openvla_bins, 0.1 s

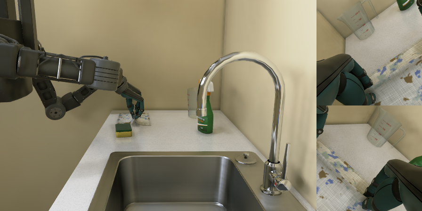R -109 47 1320, 2 97 22, 97 -7 25, 0, tips 15 40 125, 21 53 126, 4 51 126, -13 47 121. L -130 10 1495, 2 98 22, -100 3 -6, 0, tips 16 -42 122, 21 -56 125, 4 -54 124, -12 -52 122. Camera 381, 0 -98 -22

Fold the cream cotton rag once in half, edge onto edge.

134 115 126 129 130 120 0 128 128 128 128 128 128 128 128 128 128 128 128 134 115 126 129 130 119 0 128 128 128 128 128 128 128 128 128 128 128 128
